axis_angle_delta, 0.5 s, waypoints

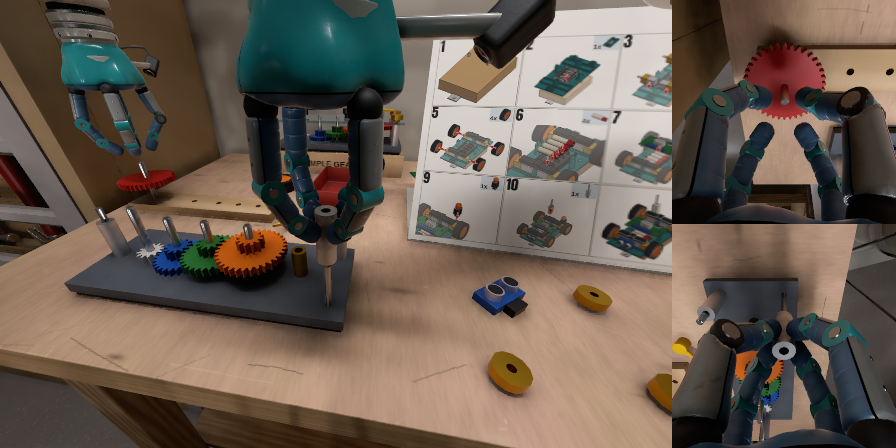R 316 -14 108, 0 0 -100, -51 86 0, 10, tips 0 -12 123, 12 0 123, 0 12 124, -12 0 123. L 577 272 106, 0 0 -100, 51 -86 0, 27, tips 0 20 123, 21 0 123, 0 -20 123, -21 0 123. Base. Head -5 31. Camera 167 -8 194, 85 -8 -52, -9 -100 0

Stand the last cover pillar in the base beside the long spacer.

right position: -0.1 0.0 -1.2; gripper: 0.0; thumb: 0.0 0.8 -0.4; index: -1.0 -0.1 -0.5; middle: -0.2 -1.2 -0.6; ring: 1.3 -0.1 -0.7
left gripper: 2.7; thumb: 0.0 0.0 0.0; index: 0.0 0.0 0.0; middle: 0.0 0.0 0.0; ring: 0.0 0.0 0.0
base: 0.0 0.0 0.0
head: 0.1 0.0
